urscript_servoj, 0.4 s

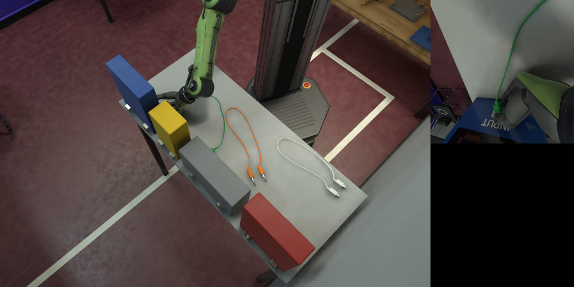R joints -10 43 55 -63 -71, 161 -697 45, -34 -94 -11, -1 12 -99, 16, tips 16 26 124, 15 69 125, 6 44 71, -10 40 65. Torso joints 848. Camera 860 -657 1029, -42 11 -90, 31 95 -3
servoj([-0.1798, 0.7559, 0.9529, -1.0994, -1.2368])
rq_move(213)
set_thumb([0.016, 0.026, 0.124])
set_index([0.015, 0.069, 0.125])
set_middle([0.006, 0.044, 0.071])
set_ring([-0.010, 0.040, 0.065])
set_torso([0.848])

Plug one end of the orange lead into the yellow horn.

servoj([-0.2415, 0.7380, 1.1574, -1.2559, -1.1933])
rq_move(215)
set_index([0.015, 0.068, 0.125])
set_middle([0.006, 0.044, 0.073])
